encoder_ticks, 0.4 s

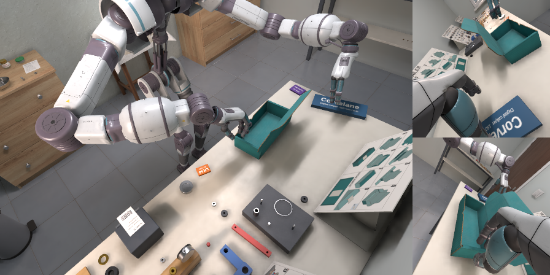R joints 71 68 -67 126 76 -44 -17, 562 -179 128, 17 5 -98, 38 92 11, 21, tips 21 37 153, 30 79 155, 6 79 155. L joints 60 39 -25 83 76 -83 -63, 782 306 113, 17 5 -98, -21 98 1, 119, tips 22 14 152, 29 -125 155, 5 -130 155. Torso joints 511. Base. Camera 946 -709 907, -47 44 -77, 76 64 -10
2861,2827,1280,3478,2912,1549,1857,21,21,37,153,30,79,155,6,79,155,2730,2491,1761,2993,2914,1104,1331,119,22,14,152,29,-125,155,5,-130,155,511,0,0,2048

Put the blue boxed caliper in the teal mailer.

2861,2828,1281,3480,2912,1550,1858,21,21,37,153,30,79,155,6,79,155,2792,2449,1740,2815,2943,1049,1281,108,22,6,153,30,-123,154,6,-123,155,511,0,0,2048
